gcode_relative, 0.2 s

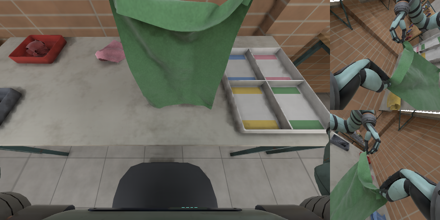R 414 -122 389, 24 25 -94, 65 68 34, 0, tips 13 38 102, 17 46 104, 4 45 104. L 414 69 388, 24 -23 -94, -67 66 -34, 0, tips 11 -35 103, 14 -46 105, 3 -44 104. Base. Head 0 49. Camera 193 -7 446, 46 1 -89, 0 -100 -1

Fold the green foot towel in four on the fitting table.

T1 G91 G1 X0.0 Y2.7 Z0.3 A-0.2 B0.0 C0.0 S0.0
T2 G91 G1 X0.2 Y2.8 Z-0.3
